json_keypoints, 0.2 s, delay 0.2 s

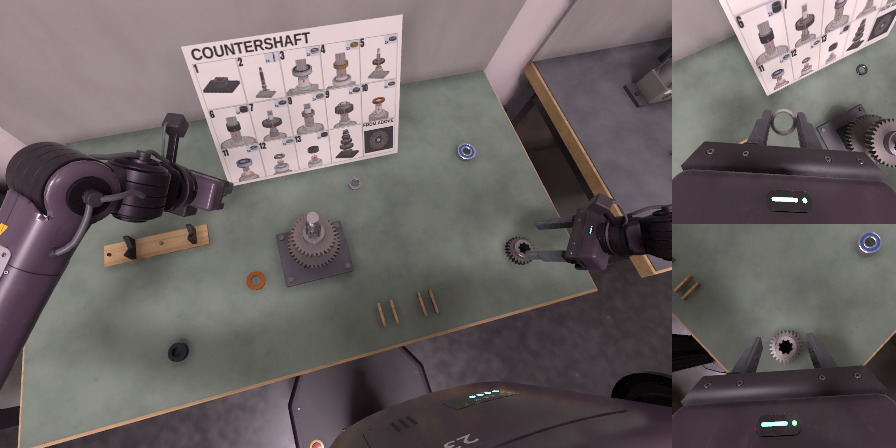R 309 -389 932, 33 37 -87, 74 -67 0, 63. L 544 217 1020, 42 -27 -87, -54 -84 0, 36. Base. Camera 222 103 1577, 33 -13 -94, -26 -96 5
{"right": {"points": [269.3, -432.7, 1036.0, 278.5, -360.8, 931.7, 340.1, -416.6, 931.8]}, "left": {"points": [493.5, 248.9, 1123.9, 528.9, 193.0, 1019.9, 559.1, 240.4, 1019.9]}, "base": [0.0, 0.0, 0.000]}

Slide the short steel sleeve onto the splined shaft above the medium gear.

{"right": {"points": [269.4, -432.9, 1035.9, 278.6, -360.8, 931.8, 340.2, -416.6, 931.8]}, "left": {"points": [457.3, 205.9, 1173.9, 486.5, 148.4, 1070.1, 517.2, 183.1, 1069.8]}, "base": [0.1, 0.0, 0.000]}
